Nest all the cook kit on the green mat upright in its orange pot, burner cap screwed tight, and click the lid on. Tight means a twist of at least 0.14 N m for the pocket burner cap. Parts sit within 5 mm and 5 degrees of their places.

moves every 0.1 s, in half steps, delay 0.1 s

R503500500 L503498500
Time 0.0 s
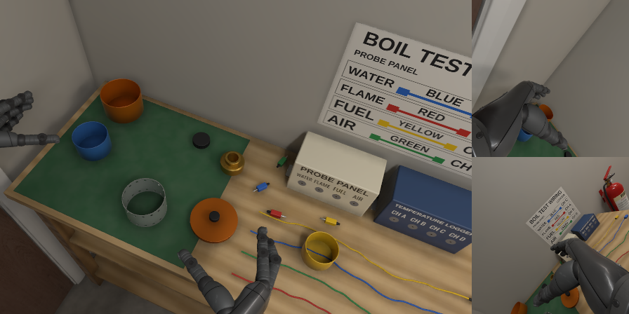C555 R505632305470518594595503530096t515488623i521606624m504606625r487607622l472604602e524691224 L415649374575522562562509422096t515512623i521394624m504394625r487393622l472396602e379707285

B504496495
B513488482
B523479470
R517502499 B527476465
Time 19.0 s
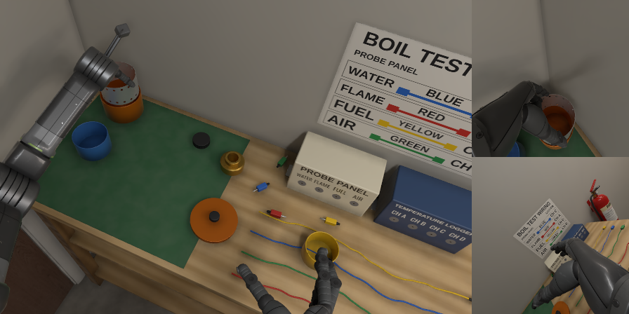C555 R526632299478518596598503521096t515488623i521606624m504606625r487607622l472604602e537691216 L433685444531586542581499442067t515509624i515399625m506455563r490458556l478458551e403666341

hold
hold
hold
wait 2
Lt501479504r500499500
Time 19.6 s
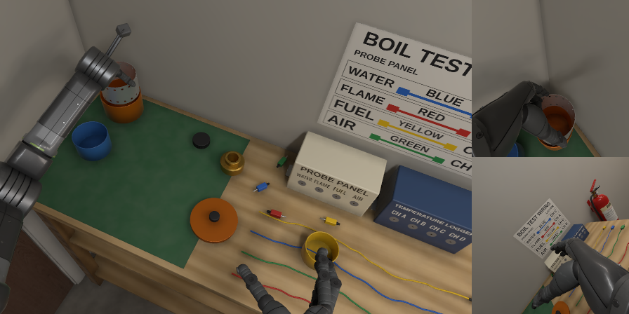C555 R526632299478518596598503521096t515488623i521606624m504606625r487607622l472604602e537691216 L433685444530586542581500442067t515509624i515399625m506455563r490458556l478458551e403667341

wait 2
L500496497
hold
L498498496500498500500
L495504496
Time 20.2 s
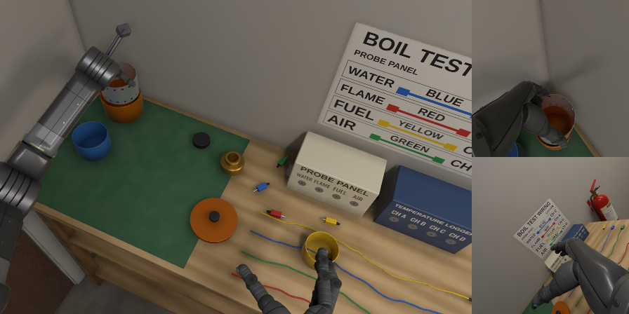C555 R526632299478518596598503521096t515488623i521606624m504606625r487607622l472604602e537691216 L433685444530586542581500442067t515509624i515399625m506455563r490457556l478458551e403667341

L495514496
L498528496
L500540497
L500546497
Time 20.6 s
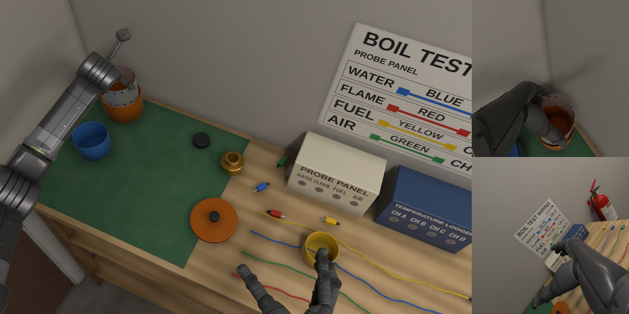C555 R526632299478518596598503521096t515488623i521606624m504606625r487607622l472604602e537691216 L432689444530586542582500442067t515509624i515399625m506455563r490457556l478458551e403668340

L500546497e498512493
L500542497e500510494
L500530497e501508496
L500516497e501506498
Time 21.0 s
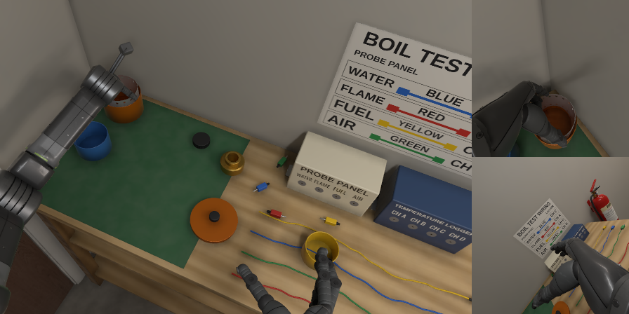C555 R526632299478518596598503521096t515488623i521606624m504606625r487607622l472604602e537691216 L432700444530586542582500442067t515509624i515399625m506455563r490457556l478458551e403671338

hold
hold
hold
hold
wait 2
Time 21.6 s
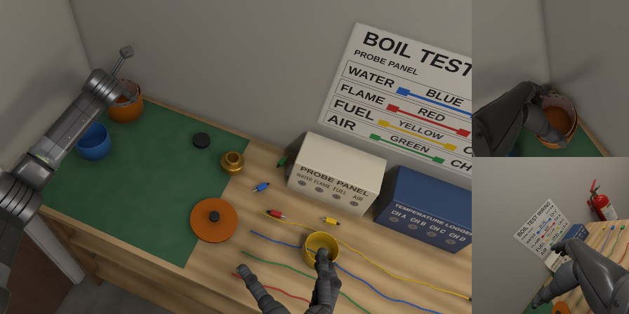C555 R526632299478518596598503521096t515488623i521606624m504606625r487607622l472604602e537691216 L432700444530586542582500442067t515509624i515399625m506455563r490457556l478458551e403671338

hold
L500494497t501488503i500512502
Lt500498501i500502501
L500492497t500501500i500499500
L500490497t500501500i500499500
L498476490500498500500t500502500i500499500
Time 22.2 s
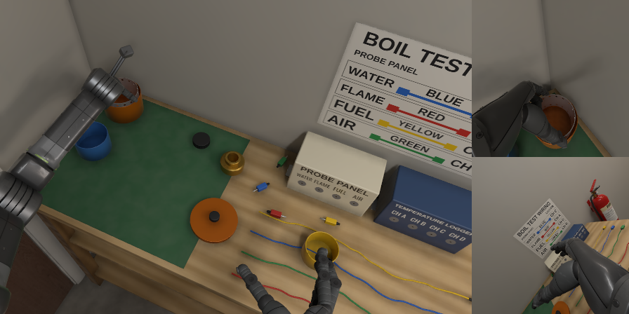C555 R526632299478518596598503521096t515488623i521606624m504606625r487607622l472604602e537691216 L432700444530586542582500442069t515510624i515398625m506455563r490457556l478458551e403671338

L494464479501494498500t500502499i500496498m500501504r500500503l500500502
L484456452504488498500m500502507r500502506l501502505
L475460425505484497500m500502508r500501503l500502503
L469470404505480497500m500500506r500502505l501502505
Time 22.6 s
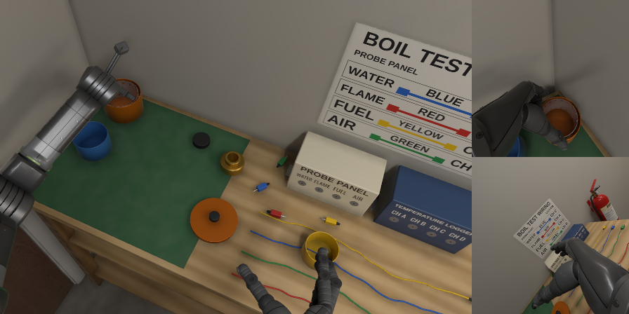C555 R526632299478518596598503521096t515488623i521606624m504606625r487607622l472604602e537691216 L430693438528585545585500447070t515512623i515398625m506457568r490458560l478459554e399671337

L465482396505478497500m500500504r500501505l500501504
L465496391508474497500l501501504
L464504392508474497500l500500502e452534443
L467516400507476498500e460536442
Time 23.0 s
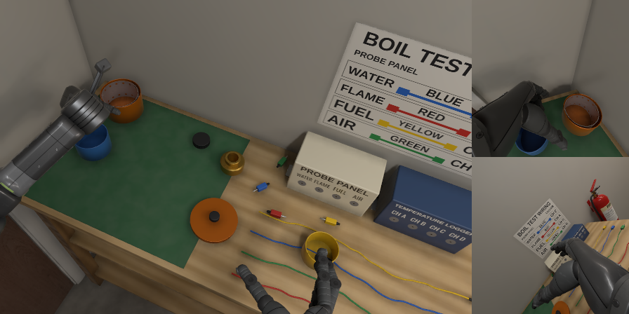C555 R526632299478518596598503522096t515488623i521606624m504606625r487607622l472604602e537691216 L422690415522581555593500463070t515512623i515398625m506457574r490459565l479461559e384678325

L469526413504478498500e472536447
L481538442504484498500e487534457
L491538471501490498500e495524472
L498526493m500500501e500512487
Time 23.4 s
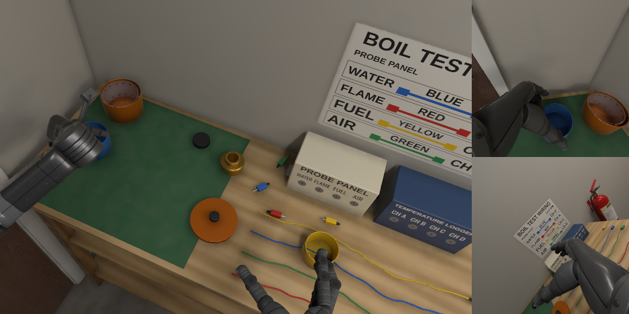C555 R526632299478518596598503521096t515488623i521606624m504606625r487607622l472604602e537691216 L417695404517579559596500473070t515512623i515398625m506457574r490459566l478461559e380683318

L500512497500498500500e501504496
hold
hold
hold
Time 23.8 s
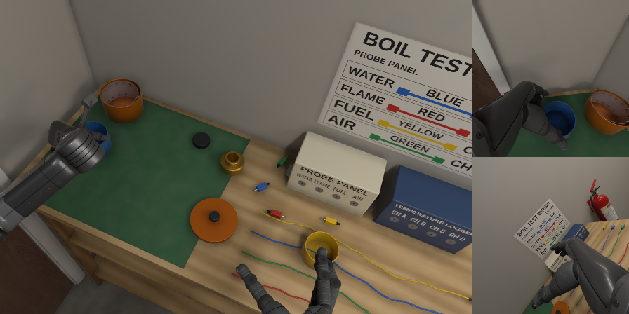C555 R526632299478518596598503521096t515488623i521606624m504606625r487607622l472604602e537691216 L417698403516579560597500474070t515512623i515398625m506457574r490459566l478461559e380685316

hold
hold
L503500500
hold
L503498500
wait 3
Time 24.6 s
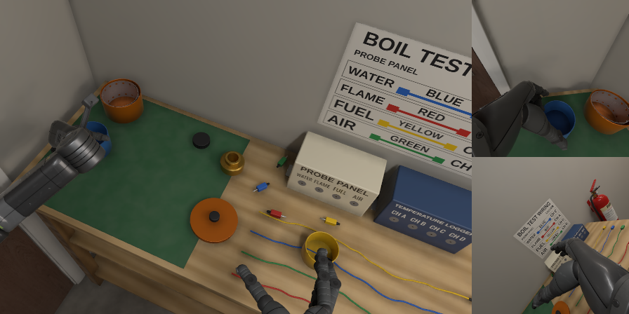C555 R526632299478518596598503521096t515488623i521606624m504606625r487607622l472604602e537691216 L417698403516579560597500474070t515512623i515397625m506457574r490459566l478461559e380685316

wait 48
L502508504
L503520508
L505526512
L504526514
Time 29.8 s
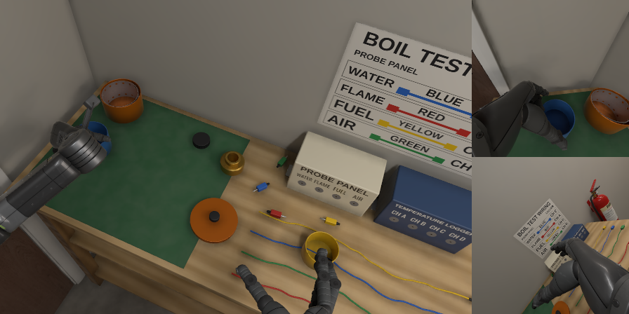C555 R526632299478518596598503521096t515488623i521606624m504606625r487607622l472604602e537691216 L417701405516579559597500474070t515512623i515397625m506457574r490459566l478461559e381685316

L504524514
L504522511
L503512505
L503504500499500502500
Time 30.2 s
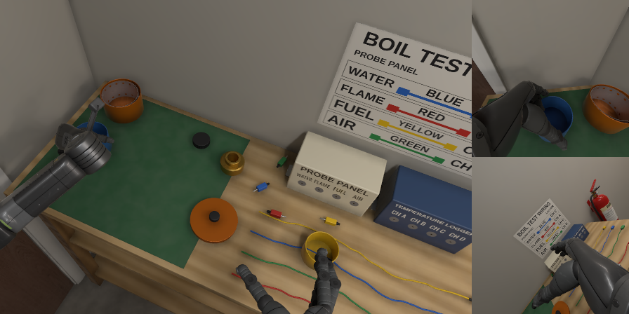C555 R526632299478518596598503521096t515488623i521606624m504606625r487607622l472604602e537691216 L418707408516579559597500474070t515512623i515397625m506457574r490459566l478461559e383687316

hold
L501496498
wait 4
L501496498
hold
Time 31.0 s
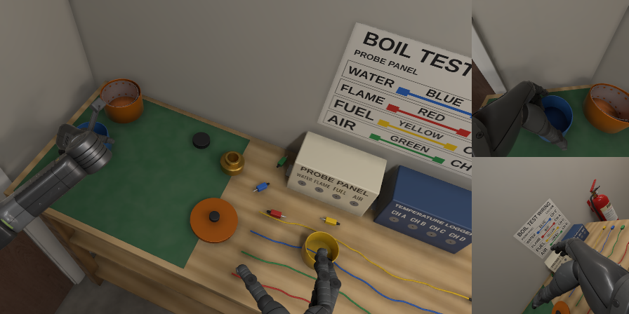C555 R526632299478518596598503521096t515488623i521606624m504606625r487607622l472604602e537691216 L418706407516579559597500474070t515512623i515397624m506457574r490459566l478461559e383687316

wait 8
Lt500494502i500503501
Lt500492502i500505501
Li500505501
Lt500497501
Lt500486503i500511502m500500498r500500499l501500499
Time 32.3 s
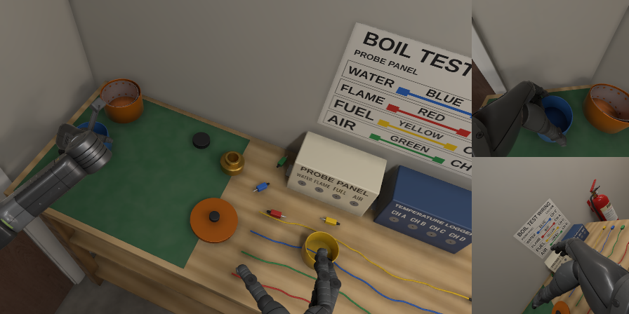C555 R526632299478518596598503521096t515488623i521606624m504606625r487607622l472604602e537691216 L418706407516579559597500474063t515507624i515402626m506457574r490459566l478461559e383687316

Lt500469503i501527502m500500497r500500497l501500497
Lt501454500i502541499m500500497
L503500500i502540499m500500497r500500497l501500497
L503500500t502454500i502538499m500500497r500500497l501500498
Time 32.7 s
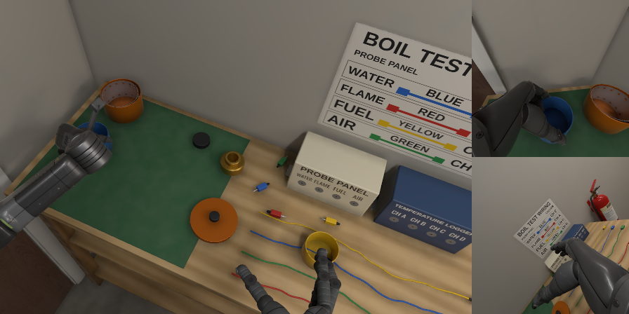C555 R526632299478518596598503521096t515488623i521606624m504606625r487607622l472604602e537691216 L418706407515579559597500474059t515506625i515406627m506457571r490459563l479461557e383686316

Li502538499m500500497l500500498
Li502539499m500500497r500500497l500500498
hold
L503490500i501539499m500500497r500499497l500499498
L503472500e495488509
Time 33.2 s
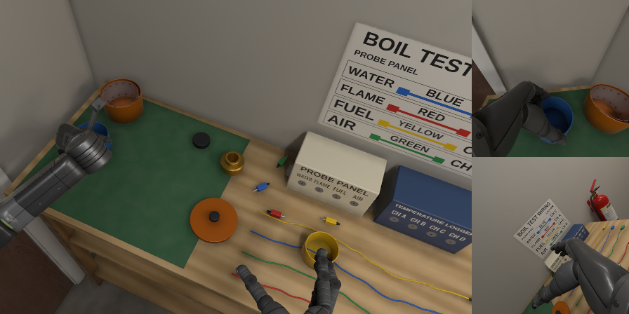C555 R526632299478518596598503521096t515488623i521606624m504606625r487607622l472604602e537691216 L418706407515579559597500474059t515505625i516406627m506457567r490459559l479461554e383686316

L502444501i502538499m500500497l500499498e493478518
L501418498i503538499m500499498r499499498l500499499e495472525
L505408510500504500500e500468531
L512406529500512500500e504460541
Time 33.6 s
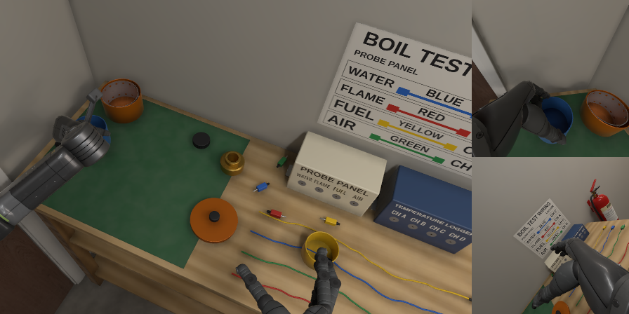C555 R526632299478518596598503521096t515488623i521606624m504606625r487607622l472604602e537691216 L418695408516579559597500474059t515505625i515406627m506456564r490458557l478459552e383681321

L521426555500522500500e508456543
L530454579500530500500e512458542
L534478595500536500500e517462538
L537492598501538498500e521466537
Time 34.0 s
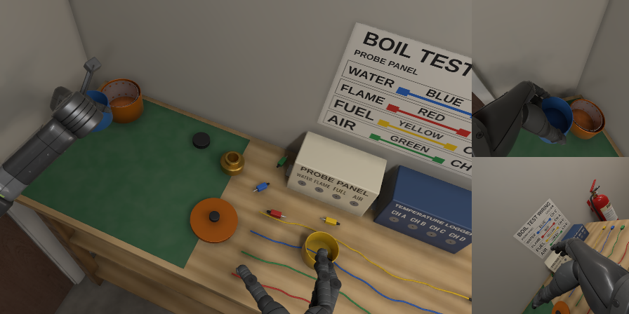C555 R526632299478518596598503521096t515488623i521606624m504606625r487607622l472604602e537691216 L422683417523579556592500462059t515505625i515406627m506456564r490458556l478459551e384675328

L535498594501538498500
L533504587501534498500t503455500i501538499m500499499r500499499l500499499
L528510574503528500500
L521518552503522500500
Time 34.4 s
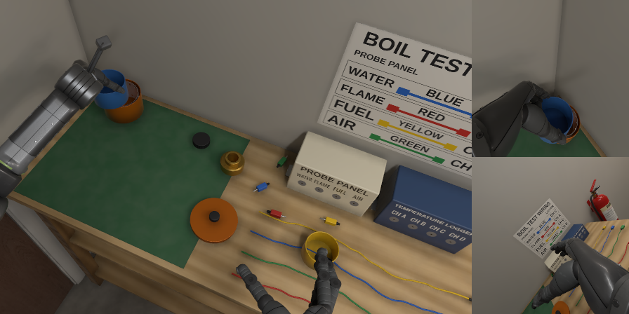C555 R526632299478518596598503521096t515488623i521606624m504606625r487607622l472604602e537691216 L429683436537579548580499440060t515505625i515406627m506456563r490458556l478459551e389668335

L513518527
L506510511
L503502500500502500500
hold
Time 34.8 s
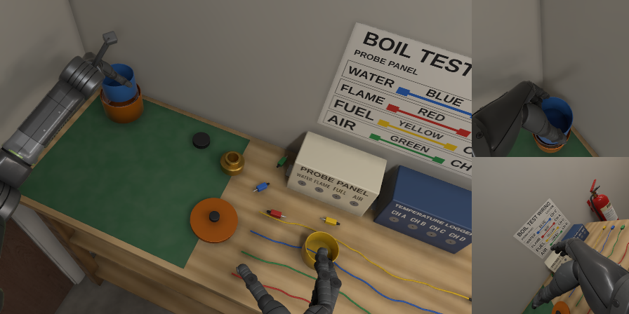C555 R526632299478518596598503521096t515488623i521606624m504606625r487607622l472604602e537691216 L432686444542579545574500433060t516505625i514406627m506455563r490457555l478458550e394668337

hold
hold
hold
L498502499504500501500
L497510500505500504500t501455499i504538499
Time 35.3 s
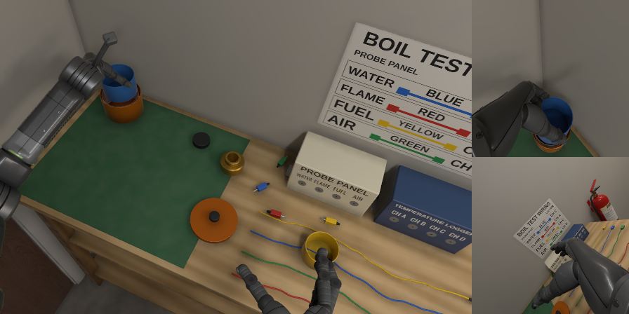C555 R526632299478518596598503521096t515488623i521606624m504606625r487607622l472604602e537691216 L432686444542579545573500432060t516505625i514406627m506455563r490457555l478458550e394668337

L497520500
L498530499
L501540498
L501546498
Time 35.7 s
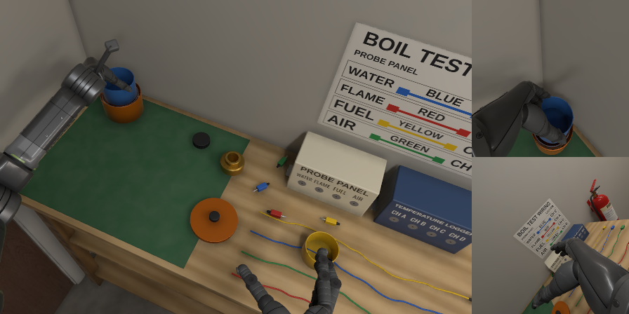C555 R526632299478518596598503521096t515488623i521606624m504606625r487607622l472604602e537691216 L432691444540579546573502432060t515505625i516406627m506455563r490457555l478458550e394669336

L501542498
L501538498
L501520498
hold
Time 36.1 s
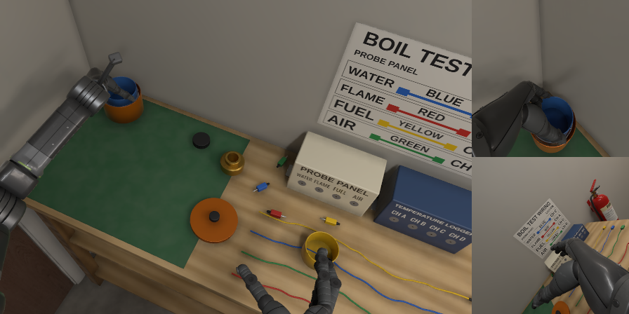C555 R526632299478518596598503521096t515488623i521606624m504606625r487607622l472604602e537691216 L432700445541579546573502432060t515505625i516406627m506455563r490457555l478458550e395673335

hold
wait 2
Lt502466502i500529501
L501496498t501489502i500509502
L501494498t500501500i500499500
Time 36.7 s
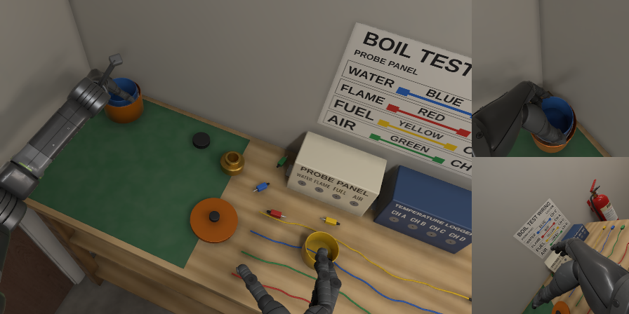C555 R526632299478518596598503521096t515488623i521606624m504606625r487607622l472604602e537691216 L432700445540579546573502432061t515506625i516406627m506455563r490457555l478458550e395673335

L503490497i501497500
L508476491t499500500i500497499e492490501
L518460482501504498500t500501500i500498499
L540454463503512500500i500497499
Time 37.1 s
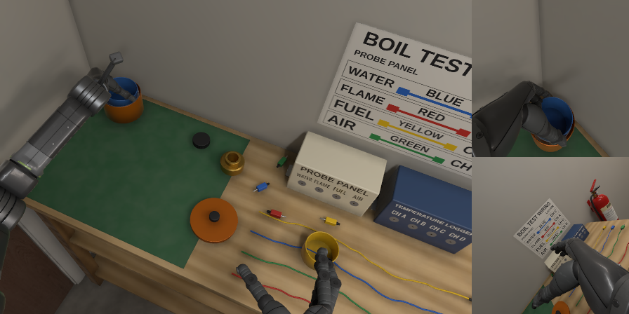C555 R526632299478518596598503521096t515488623i521606624m504606625r487607622l472604602e537691216 L433697444541579546573502432063t515508624i517405627m506455563r490457555l478458550e395673335

L564458444501518498500t500503499i499492498m500501505r500502504l501502504
L581472430501524498500t500503499i499490497m500502507r500501504l501503504
L590486427501526498500i499491497m500502507r500502507l500501504e490512487
L591496425500526497500t500502499m500500506r500501504l500501502e495514488
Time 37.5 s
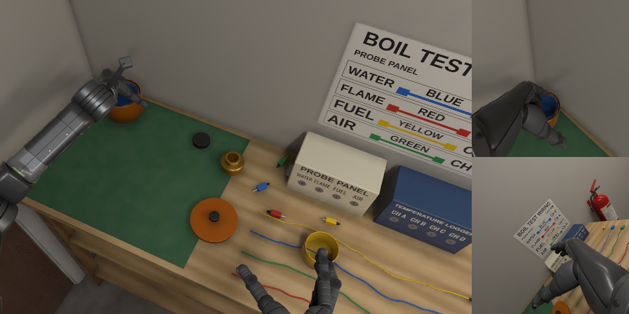C555 R526632299478518596598503521096t515488623i521606624m504606625r487607622l472604602e537691216 L446691433547578542564503423068t515511623i516400625m506457568r490459559l478460554e392673333

L591498425500526497500m500500505r500500502l500500502e501514490
L591498422500526497500i500495499r500500502e507518492
L592498424501526498500r500500502l501500502e511518494
L592498424501526498500r500500502e517518496
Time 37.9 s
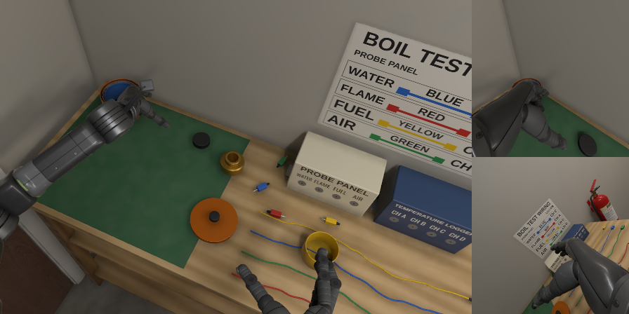C555 R526632299478518596598503521096t515488623i521606624m504606625r487607622l472604602e537691216 L466691416555577532548502412071t515512623i516396624m506457574r490460564l478461557e392677331

L591498425500526497500r500500502l500500502e521516497
L591500425500526497500r500500502l500500502
L591498425500526497500
L592498424500526497500
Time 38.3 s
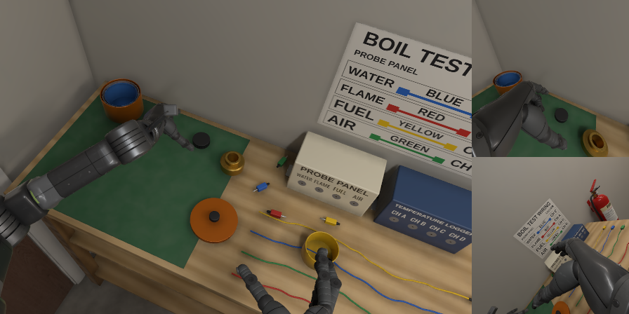C555 R526632299478518596598503521096t515488623i521606624m504606625r487607622l472604602e537691216 L482691402560576523534502406071t515512623i516395624m506457574r490460566l478461559e396680330

L592498424500526497500
L589498424498526499500e541514501
L591498425498526499500e543512502
L591498425500526497500e550514501
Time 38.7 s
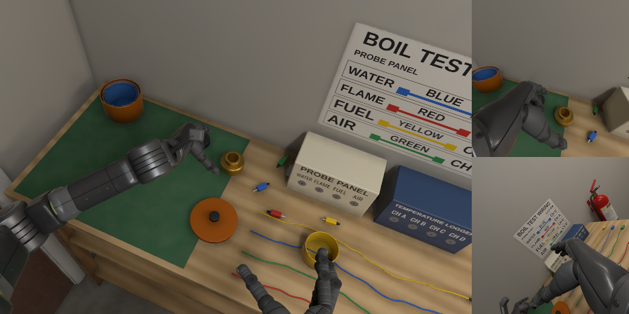C555 R526632299478518596598503521096t515488623i521606624m504606625r487607622l472604602e537691216 L501691387564576512517501401071t515512623i516395624m506457574r490460566l478461559e404684330

L592498424500526497500e554518496
L593498422500526497500e556516496
L591498425500526497500e559512496
L592500424500526497500e562512493
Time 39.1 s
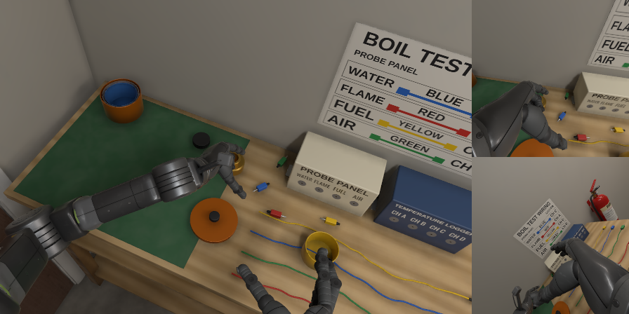C555 R526632299478518596598503521096t515488623i521606624m504606625r487607622l472604602e537691216 L519691372567575500499501400071t515512623i516395624m506457574r490460566l478461559e415687330

L591498425500524497500e563510491
L592498424500524497500
L591498425500526497500
L591502425498526499500
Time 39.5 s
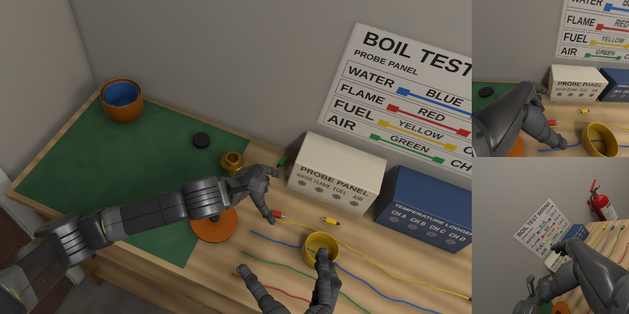C555 R526632299478518596598503521096t515488623i521606624m504606625r487607622l472604602e537691216 L540691355567573487480501402071t515512623i516395624m506457574r490460566l478461559e431690327

L588508428498524499500
L583524431498522499500
L572536441500518497500e545506478
L552542458500512497500
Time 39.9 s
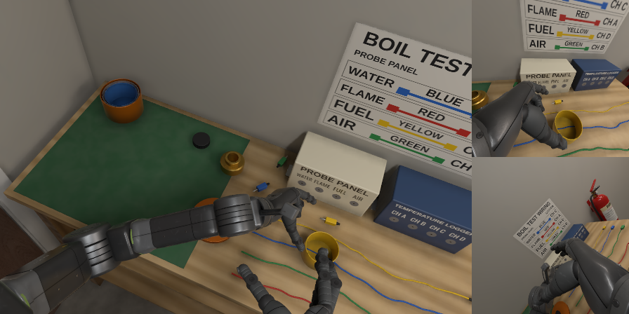C555 R527632299478518596598503521096t515488623i521606624m504606625r487607622l472604602e537691216 L555695343564573477466500406071t515512623i516395624m506457574r490460566l478461559e441690324

L531540476
L511526491
hold
L498498499
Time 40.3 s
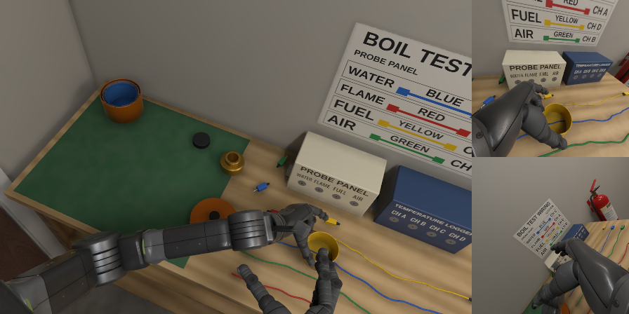C555 R527632299478518596598503521096t515488623i521606624m504606625r487607622l472604602e537691216 L561701338564572474463500407071t515512623i516395624m506457574r490460566l478461559e445692320

hold
hold
L500498497
hold
L498498496
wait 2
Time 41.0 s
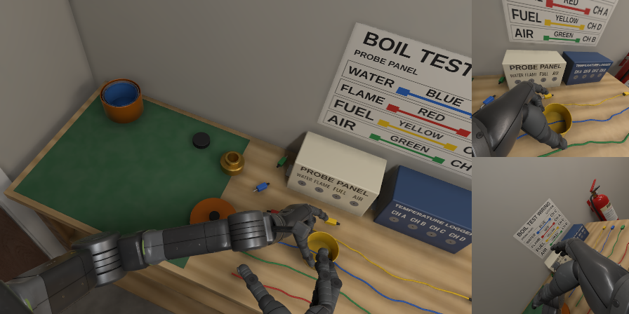C555 R527632299478518596598503521096t515488623i521606624m504606625r487607622l472604602e537691216 L561702338564572474463500407071t515512623i516395624m506457574r490460566l478461559e445692320

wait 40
L504508495t500496502i499504502
L508518494500502500500
L511526491
L511524491
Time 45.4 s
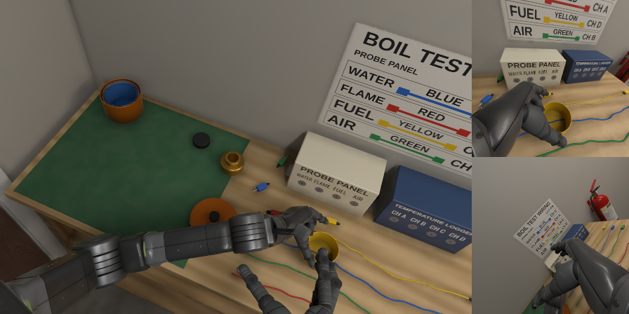C555 R526632299478518596598503521096t515488623i521606624m504606625r487607622l472604602e537691216 L562704338564572474462500407066t515509624i515399625m506457574r490460566l478461559e446693320

L509522492
L508520494
hold
L501502496
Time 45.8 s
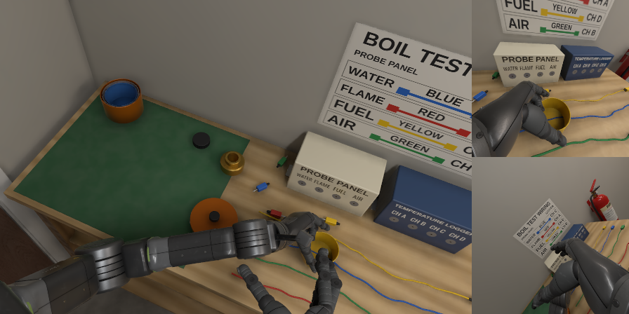C555 R527632299478518596598503521096t515488623i521606624m504606625r487607622l472604602e537691216 L564709337564572474462500407064t515508624i515401626m506457574r490460566l478461559e447694317

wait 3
Lt500495500i500502500
Li500502500
Lt500496500
Lt500496500
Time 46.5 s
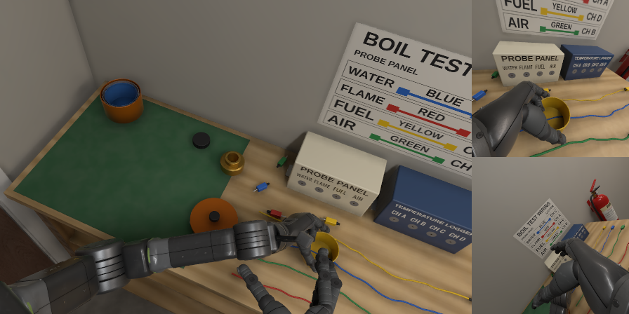C555 R527632299478518596598503521096t515488623i521606624m504606625r487607622l472604602e537691216 L564709336564572474462500407058t515504625i515405627m506457574r490460566l478461559e447694317

Lt500495500
Li500495498
Lt500499500i500493498
Lt501485501i501510501m500500499r500500498l501500499
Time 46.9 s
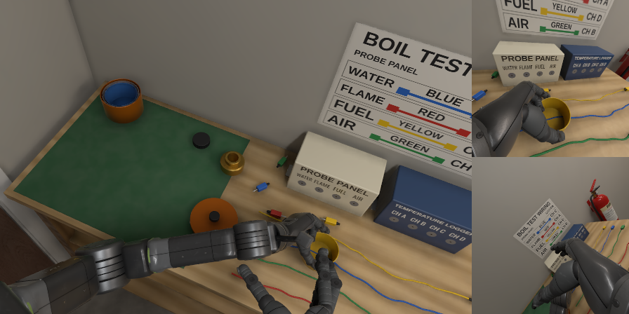C555 R527632299478518596598503521096t515488623i521606624m504606625r487607622l472604602e537691216 L564709336564572474462500407053t515500624i515406627m506457574r490460566l478461559e447694317

Lt501469499i501528501m500500497r500500497l501500497
Lt502457494i502539498
Lt503456494i502535498m500500497r500500497l501500497
Lt503454493i502534498m500500497r500500497
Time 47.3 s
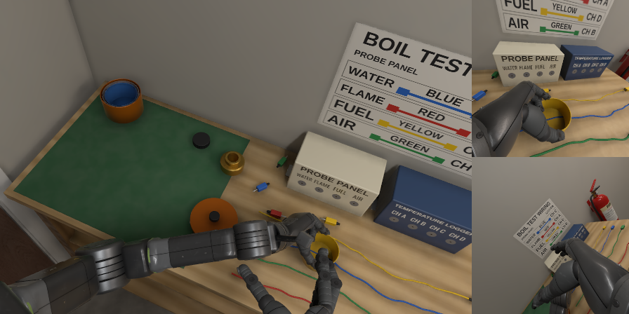C555 R526632299478518596598503521096t515488623i521606624m504606625r487607622l472604602e537691216 L564709336564572474462500407050t515499625i515411628m506457571r490460563l479461557e447694317

Li502534498m500500497l500500498
Li502534498m500500497r500500497l500500498
hold
L500496497t503455493i501534497m500500497r500499497l500499498
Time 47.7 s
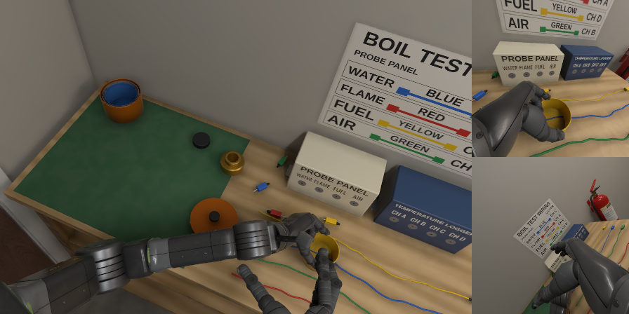C555 R526632299478518596598503521096t515488623i521606624m504606625r487607622l472604602e537691216 L564709336564572474462500407050t515499625i516411628m506457568r490460560l479461554e447694317

L500478497
L501454498m500500497r500499498l500499498
L501422498t503458493i503536497m500499498r500499498l500499499
L497406500e518468528
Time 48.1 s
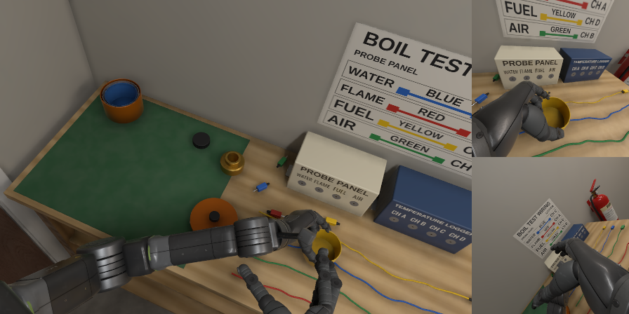C555 R527632299478518596598503521096t515488623i521606624m504606625r487607622l472604602e537691216 L564704337564572474462500407048t515496625i514409627m506457564r490459557l478459552e448693318

L478402513502494501500
L457414532502488501500i503537498m500499499r499498499l500499499
L434442549500482500500
L419466560500478500500
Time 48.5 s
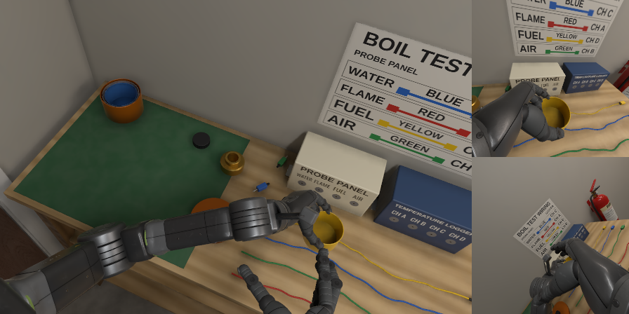C555 R527632299478518596598503521096t515488623i521606624m504606625r487607622l472604602e537691216 L557685342566572479469501405049t515495625i515408627m506455563r490457556l478458551e447687325

L411488566500474500500
L410494568500474500500e433502519
L410498568500474500500e429498518
L409498569500474500500
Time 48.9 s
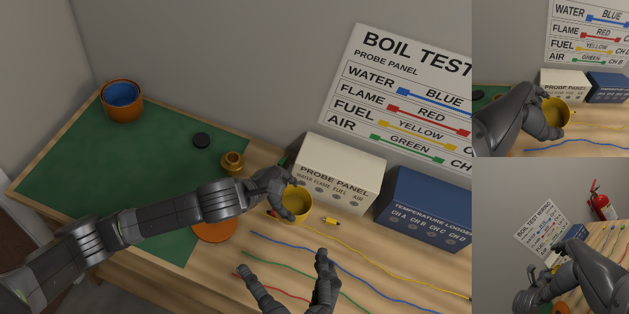C555 R526632299478518596598503521096t515488623i521606624m504606625r487607622l472604602e537691216 L541684355568572489484500401049t515495625i515408627m506455563r490457556l478458550e438688327

L410496568500474500500t502460494i503539498
L411496566500474500500
L411496566502474501500
L411498566502474501500e438490507
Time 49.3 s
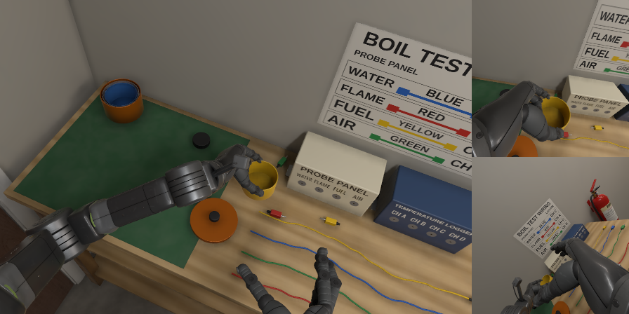C555 R526632299478518596598503521096t515488623i521606624m504606625r487607622l472604602e537691216 L523684369569572502502500400049t514495625i515408627m506455563r490457556l478458550e424688329

L411498566500474500500e441486507
L413496568500474500500e444486504
L412496569500472500500e448488502
L413496568502472501500
